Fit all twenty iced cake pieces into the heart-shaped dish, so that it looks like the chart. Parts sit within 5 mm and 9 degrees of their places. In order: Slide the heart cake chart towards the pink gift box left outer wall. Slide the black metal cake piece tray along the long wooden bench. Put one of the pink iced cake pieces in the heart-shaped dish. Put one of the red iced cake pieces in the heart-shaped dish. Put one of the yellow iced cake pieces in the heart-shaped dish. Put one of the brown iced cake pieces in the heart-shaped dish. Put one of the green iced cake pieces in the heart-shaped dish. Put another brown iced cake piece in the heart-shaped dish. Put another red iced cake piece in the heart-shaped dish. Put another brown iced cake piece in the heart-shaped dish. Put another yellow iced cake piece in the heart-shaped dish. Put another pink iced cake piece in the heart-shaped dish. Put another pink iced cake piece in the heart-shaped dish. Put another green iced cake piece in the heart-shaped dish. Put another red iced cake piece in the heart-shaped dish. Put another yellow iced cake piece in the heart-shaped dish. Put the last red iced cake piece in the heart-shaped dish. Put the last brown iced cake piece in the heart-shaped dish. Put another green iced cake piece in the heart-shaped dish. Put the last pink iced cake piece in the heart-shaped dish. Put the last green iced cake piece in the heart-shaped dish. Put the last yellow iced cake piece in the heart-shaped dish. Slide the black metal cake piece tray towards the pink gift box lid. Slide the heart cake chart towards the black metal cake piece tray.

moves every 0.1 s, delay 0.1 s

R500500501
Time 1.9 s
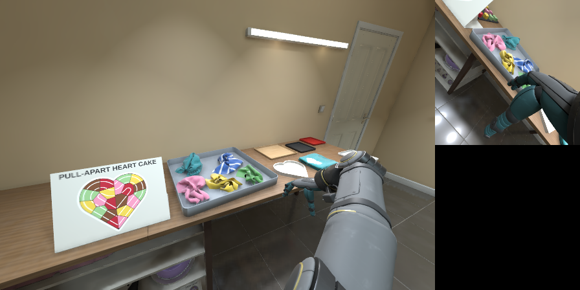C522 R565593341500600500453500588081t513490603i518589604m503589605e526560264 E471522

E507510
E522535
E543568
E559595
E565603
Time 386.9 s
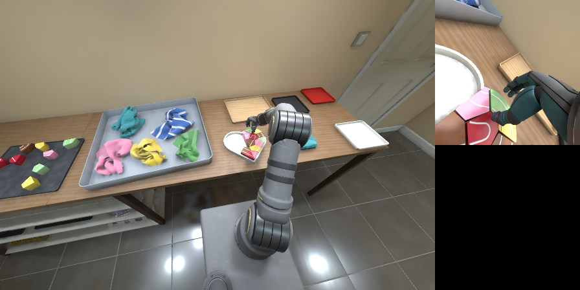C552 R547655397497600503467497594044t513511605i518568606m503567606e542567310 E490552

R477464496499501500500
R461466494t500499500i500501500
R449470491
R443473489499501499500m500501500
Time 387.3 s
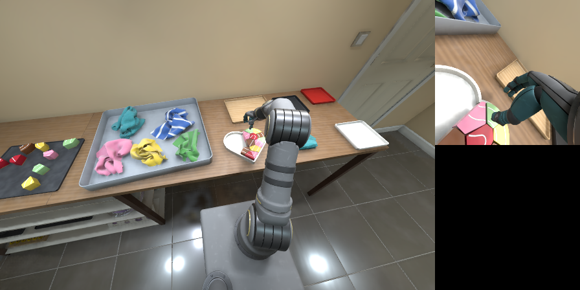C552 R540645396497600502467497594045t513511605i518568606m503568606e537562306 E490552

R441474488499501499500t500499500
R439475488498502499500t500499500i500501500
R440476489
R440476489t500499500i500501500m500501500
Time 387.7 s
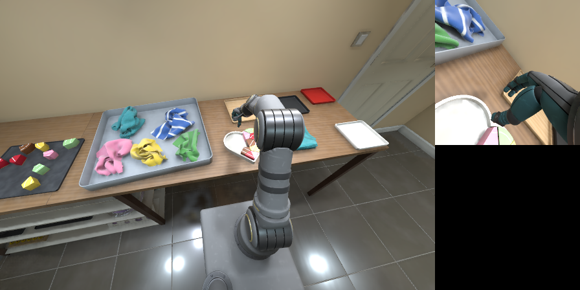C552 R522637393499600501469499595046t513510605i518569606m503569606e529557300 E490552

R439478489499501500500
R438480489499501500500t500499500i500501500m500501500
R437484489499502500500t500499500
R437488488t500498500i500501500m500501500
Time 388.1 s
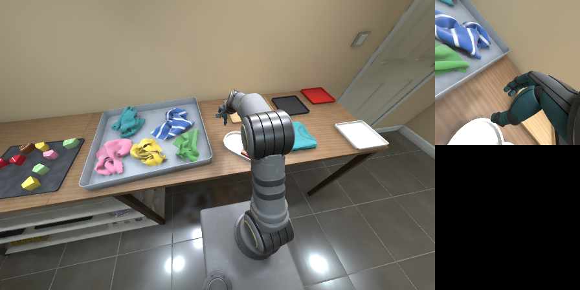C552 R503630390499600500470500595048t512509605i518570606m503570606e521554294 E490552

R436492488t500499500i500501500
R435495488500501500500t500499500i500501500m500501500
R435498487500502500500i500501500e467508492
R435499487t500499500i500501500m500502500
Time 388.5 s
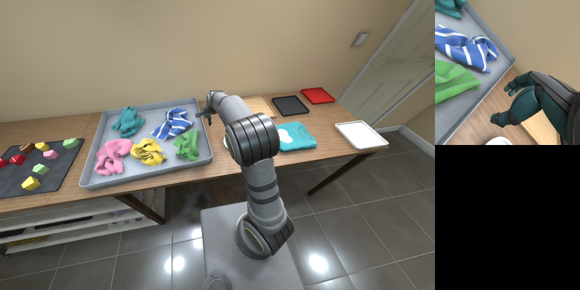C552 R483628387499600499471501596050t512508605i518571606m503571606e513555291 E490552

R435500488i500501500
R436499489500501500500t500499500i500501500
R440499490500501500500
R446499490500501500500
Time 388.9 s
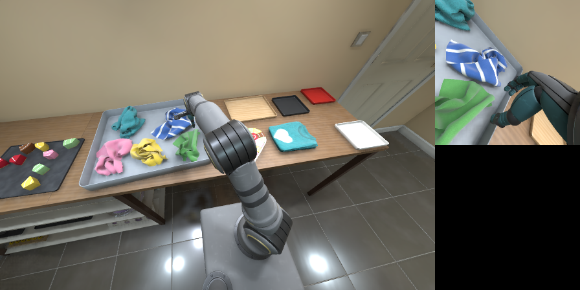C552 R463628383499600499473501596052t512507605i518572606m503572606e503558290 E490552

R459499492
R471500494
R484500497
hold
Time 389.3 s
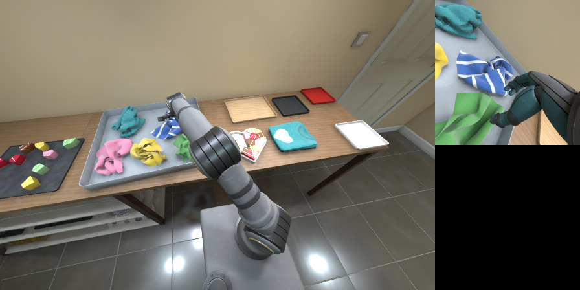C552 R450628381500600499474501596052t512507605i518572606m503572606e496562289 E490552

hold
R500499500
hold
R501499500500501500500
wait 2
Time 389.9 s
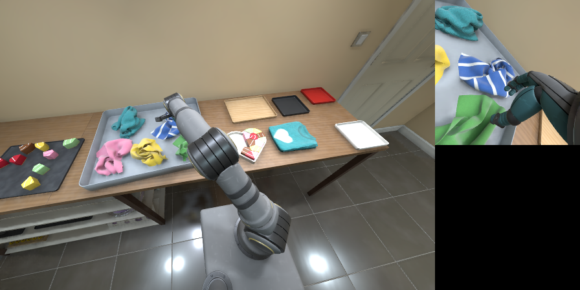C552 R449628381499600499474501596052t512507605i518572606m503572606e495563289 E490552

hold
hold
B500503500
B500507500
B501513500
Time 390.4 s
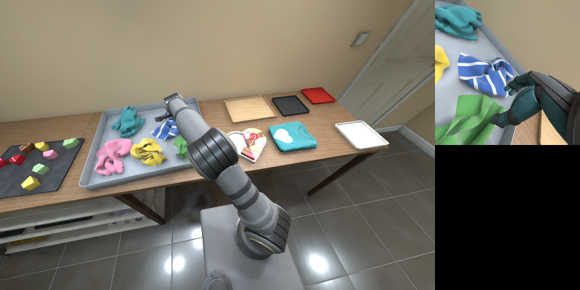C552 R449628381500600499474501597052t512507605i518572606m503572606e494563289 E490552

B501519500
B501525500
B501531500
B501536500
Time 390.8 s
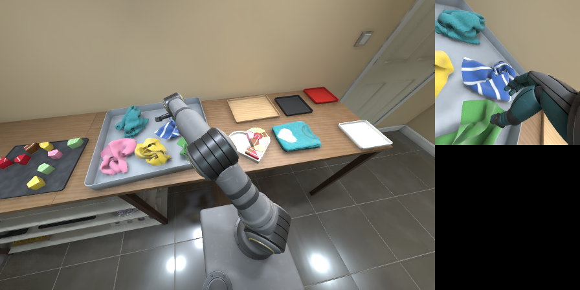C552 R449628381500600499474501597052t512507605i518572606m503572606e494563289 E490552

B501541500
B501546500
B502551500
B502555500
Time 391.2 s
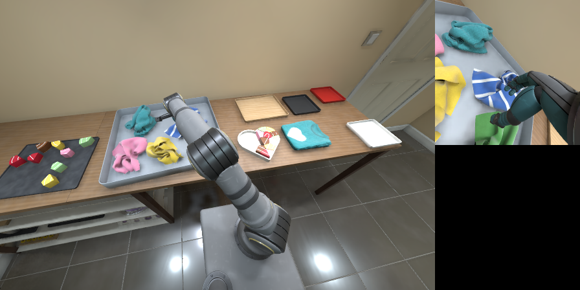C552 R449628381500600499474501597052t512507605i518572606m503572606e494563289 E490552

B502559500
B502562500
B502566500
B502569500
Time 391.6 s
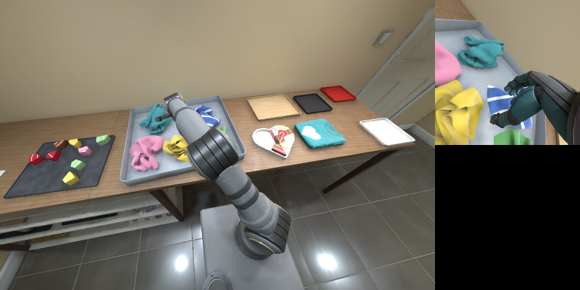C552 R449628381500600499474501597052t512507605i518572606m503572606e494563289 E490552

B503572500
B503574500
B503577500
B502578500
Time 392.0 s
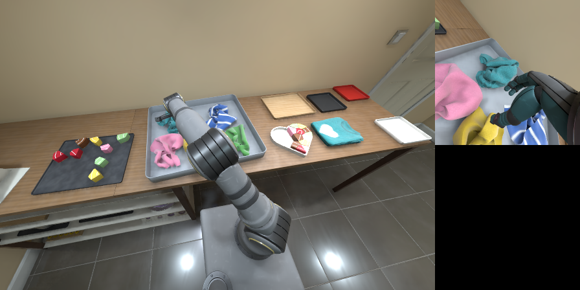C552 R449628381500600499474501597052t512507605i518572606m503572606e494563289 E490552

B502579500
B502579500
B503580500
B503579500
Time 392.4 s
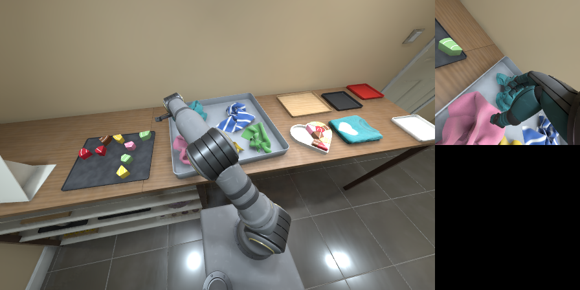C552 R449628381500600499474501597052t512507605i518572606m503572606e494563289 E490552

B503579500
B502577500
B502576501
B502574501
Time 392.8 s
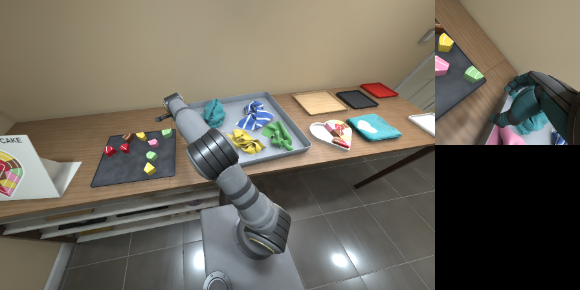C552 R449628381500600499474501597052t512507605i518572606m503572606e495563289 E490552

B503572500
B503569500
B503566500
B502562500
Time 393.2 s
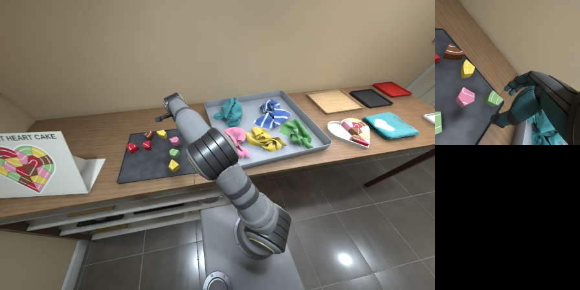C552 R449628381500600499474501597052t512507605i518572606m503572606e495563289 E490552

B502558500
B501554500
B501550500
B501546500
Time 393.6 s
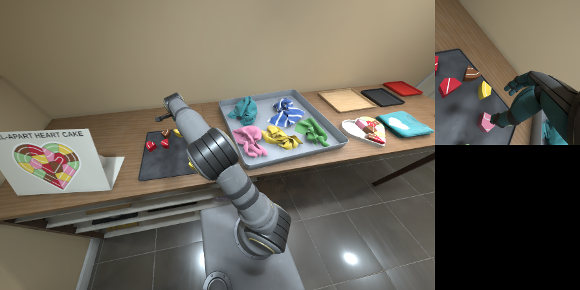C552 R449628381500600499474501597052t512507605i518572606m503572606e495563289 E490552

B502541500
B502535500
B501529500
B501524500
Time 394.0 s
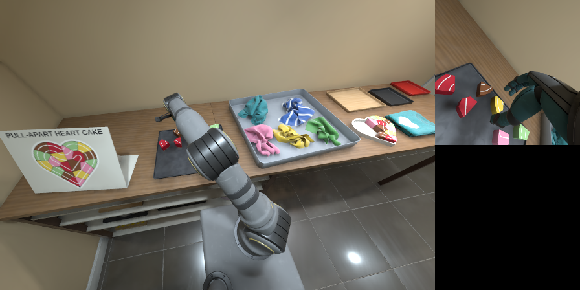C552 R449628381500600499474501597052t512507605i518572606m503572606e495563289 E490552

B500519500
B500513500
B500507500
hold
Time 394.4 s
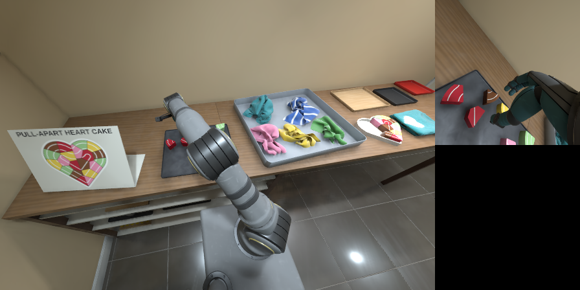C552 R449628381500600499474501597052t512507605i518572606m503572606e495563289 E490552

hold
hold
hold
R501503500
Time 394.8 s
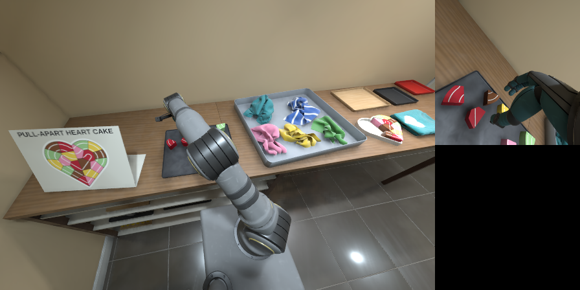C552 R449628381500600499474501597052t512507605i518572606m503572606e494563289 E490552

R502509500
R504519500
R506530500
R506540499
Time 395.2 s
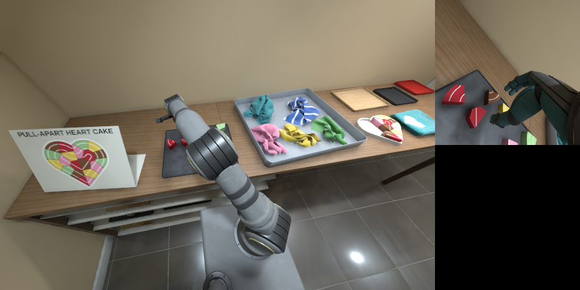C552 R449630381500600499474501597052t512507605i518572606m503572606e494563289 E490552

R506548499501500500500
R504549499
R503545500
R502535500
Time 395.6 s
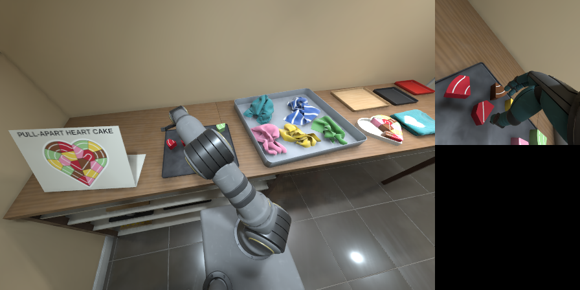C552 R450643380500600500474500597052t512507605i518572606m503572606e492566291 E490552

R502525500
hold
R501507500
hold
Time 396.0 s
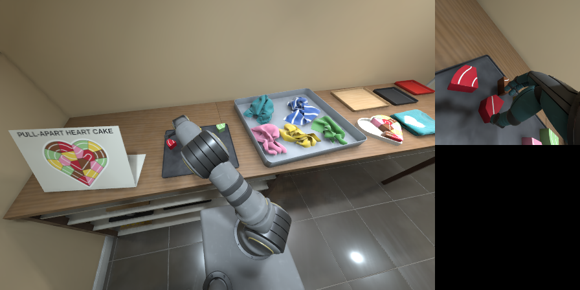C552 R451653380500600500474500597052t512507605i518572606m503572606e490569293 E490552

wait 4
R502499501
hold
hold
R501499500
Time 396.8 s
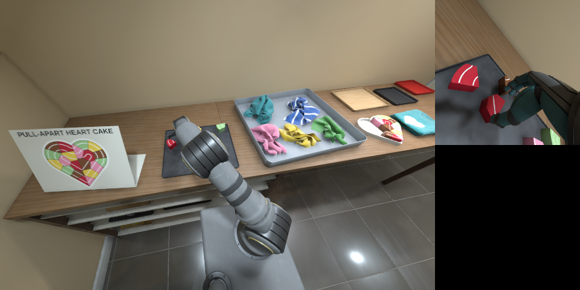C552 R451653380500600500474500597052t512507605i518572606m503572606e490569293 E490552

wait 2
R501500500
R501502500
R500505500
R500509501
R500512501
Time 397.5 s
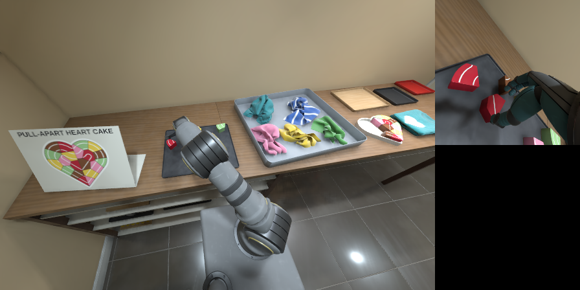C552 R451654380500600500474500597052t512507605i518572606m503572606e490569293 E490552

R500514501499500500500
R500514500
R500512500
R500510500
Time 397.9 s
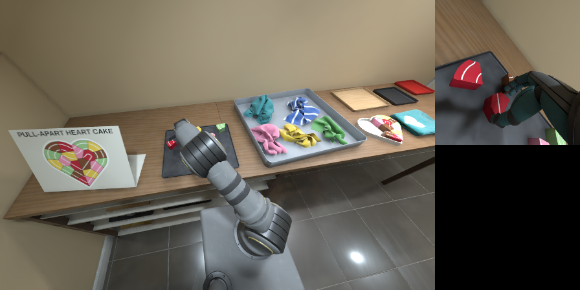C552 R451658380500600500474500597052t512507605i518572606m503572606e489571295 E490552

R500507500
hold
hold
R501500501
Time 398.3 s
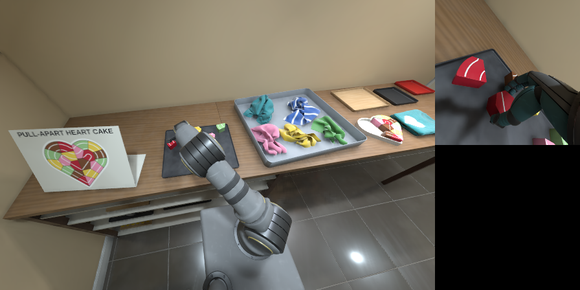C552 R450660380500600499474501597052t512507605i518572606m503572606e488573295 E490552

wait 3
R501500500t500502500i500498500m500497500
Rt500504500i500496500m500495500
Rm500495500
Rt500504500i500496500m500494500
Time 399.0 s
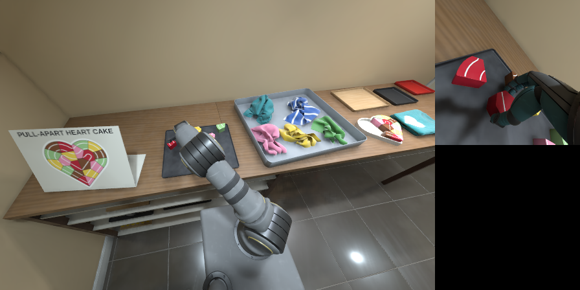C552 R450661380500600499474501597049t512509605i518570606m503570606e488573295 E490552

Rt500504500i500495500m500494500
Rt500499500i500495500m500499500
Ri500494500
Rt500502500i500499500m500498499
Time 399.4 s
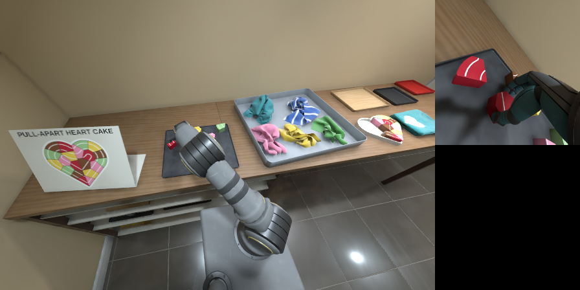C552 R450661380500600499474501597042t513510605i518565606m503566606e488573295 E490552

Rt501508499i500498499m500496499
hold
Ri500497499
hold
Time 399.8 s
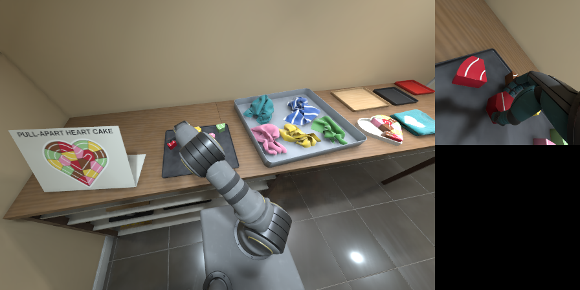C552 R450661380500600499474501597041t513511604i518564605m503565605e488573295 E490552

Rt500506500
R501499500
R501495500
R501490500
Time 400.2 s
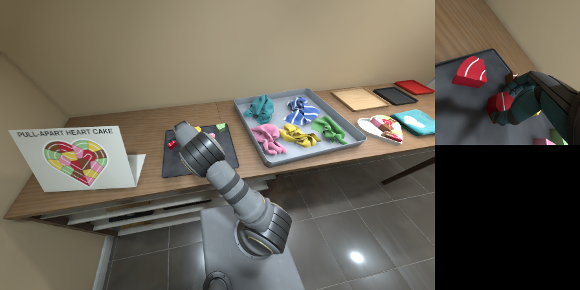C552 R450661380500600499474501597041t513511605i518564605m503565605e488573295 E490552

R501480500
R501470500
R501460500
R501453501
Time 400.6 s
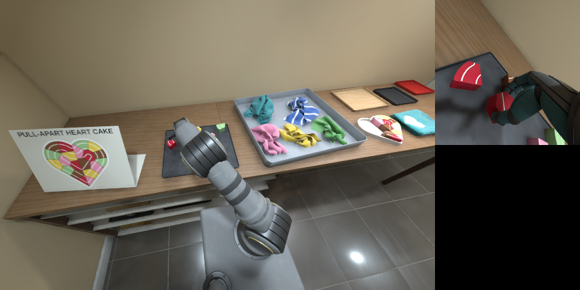C552 R450655380500600499474501597041t513511605i518564605m503565605e489571294 E490552

R501449501
R501448501
R501451500
R501456500
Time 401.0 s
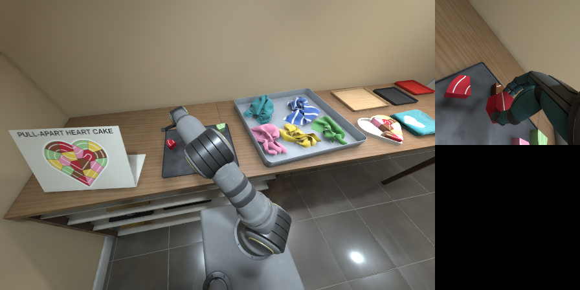C552 R450640380500600499474500597041t513511605i518564605m503565605e493565291 E490552

R501465500
R501475500
R501485500
hold
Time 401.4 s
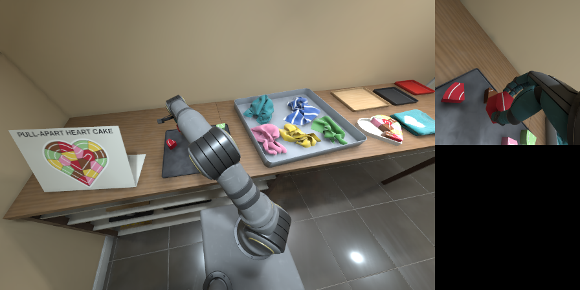C552 R450629380500600499474501597041t513511605i518564605m503565605e495562289 E490552

R501497500
Rt499506499
hold
hold
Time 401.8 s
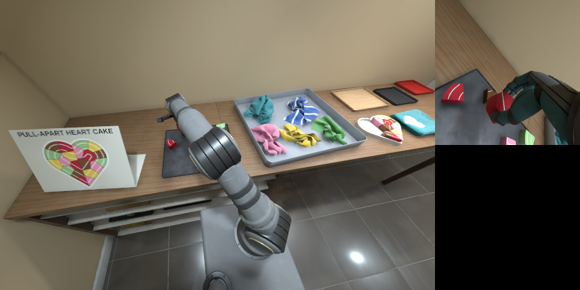C552 R450628380500600499474501597041t513511605i518564605m503565605e496562289 E490552

B500499500
B499495500
B499488500
B498481500
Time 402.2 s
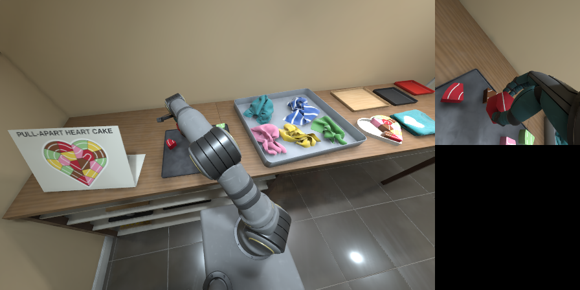C552 R451628380500600499474501597041t512511604i518564605m503565605e496562289 E490552

B498474500
B497468500
B496461500
B495455500
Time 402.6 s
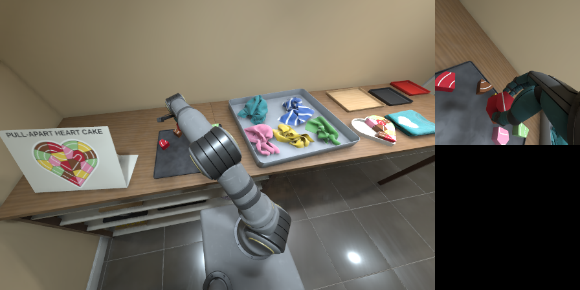C552 R451628380500600499474501597041t512511604i518564605m503565605e494562289 E490552

B495450500
B495445500
B494441500
B494436501
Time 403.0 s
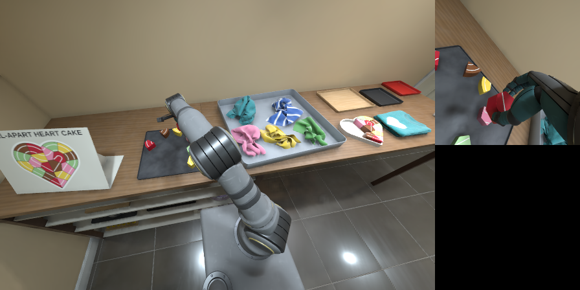C552 R451628380500600499474501597041t512511604i518564605m503565605e493562289 E490552

B493433501
B493429500
B493427500
B493424500
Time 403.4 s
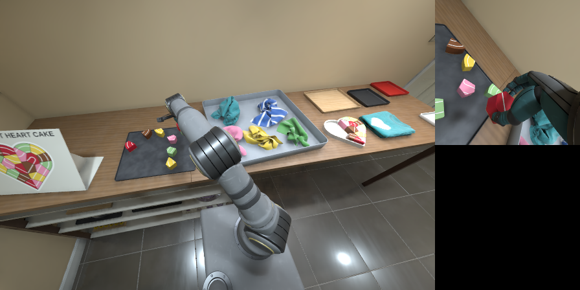C552 R451628380500600499474501597041t512511604i518564605m503565605e492562289 E490552

B492423500
B492422500
B492422501
B492422501
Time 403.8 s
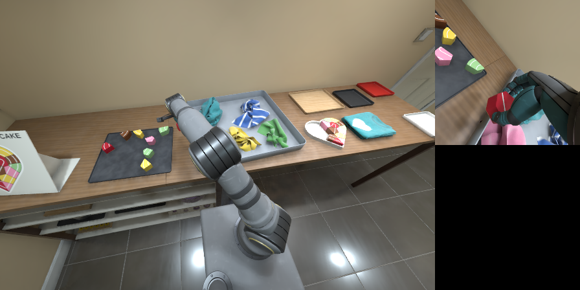C552 R450628380500600499474501597041t512511604i518564605m503565605e492562289 E490552

B492423500
B493424500
Rt501506500i499497500m500496499 B493427500
B493429500
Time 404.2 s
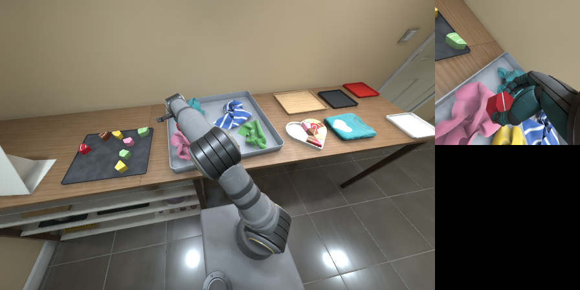C552 R450628380500600499474501597041t512511604i518564605m503565605e492562289 E490552

B493433500
B494436500
B494441500
B495445500
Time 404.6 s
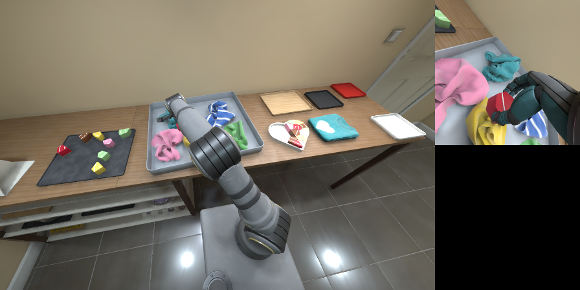C552 R450628380500600499474501597041t513511605i517563605m503565605e492562289 E490552

B495450500
B496456501
B496462501
B497468500
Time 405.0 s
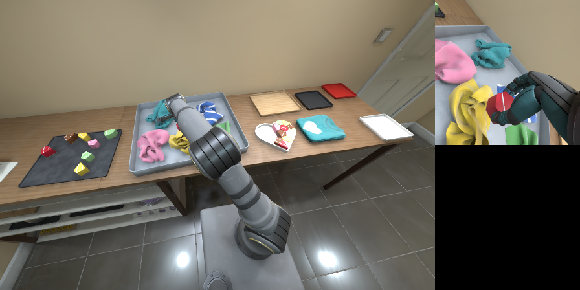C552 R450628380500600499474501597041t513511605i517563605m503565605e493562289 E490552

B497474500
B498481500
B499488500
hold
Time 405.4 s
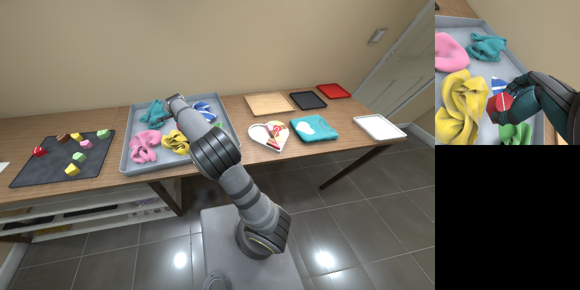C552 R450628380500600499474501597041t513511605i517563605m503565605e495562289 E490552

hold
hold
hold
hold
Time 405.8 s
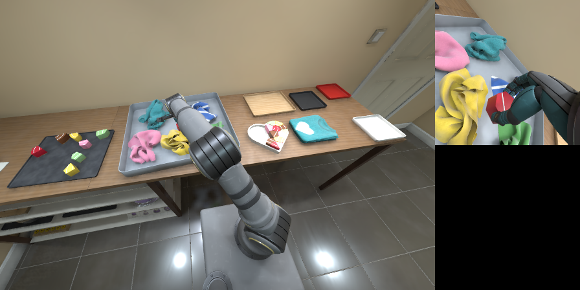C552 R450628380500600499474501597041t513511605i517563605m503565605e496562289 E490552

R506500501t499506500
R513500501
R526500502
R539500503
R552500505
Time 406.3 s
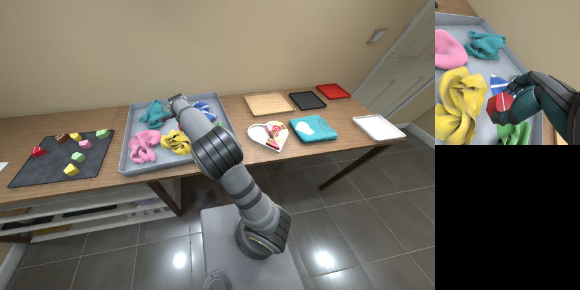C552 R453628380500600499474501597041t512510605i517563605m503564605e497561289 E490552

R562501507
R567501508
R570502507
R570502506
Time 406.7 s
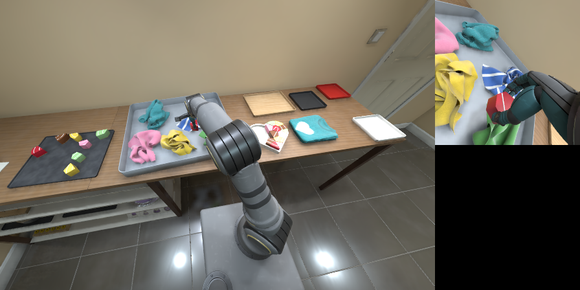C552 R470629382500600499474500597041t512510605i517563605m503564605e506556288 E490552

R570503506
R570503506
R570502507
R570501507
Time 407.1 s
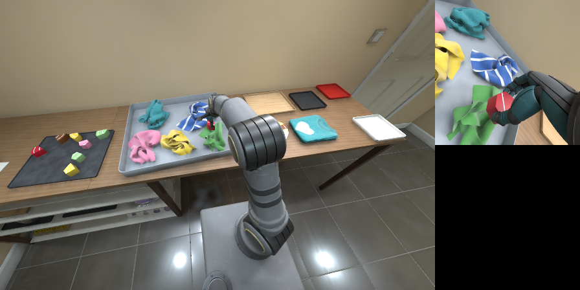C552 R491630384500600499474500597041t512511605i517563605m503564605e515553289 E490552

R570501507500501500500
R570502506
R570502505
R570502506
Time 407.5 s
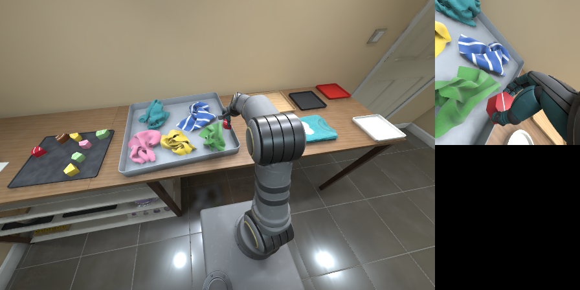C552 R512630385499600499475501597041t512511605i517563605m503564605e523552289 E490552

R570502506
R569502506
R569502506
R569502506e518509515
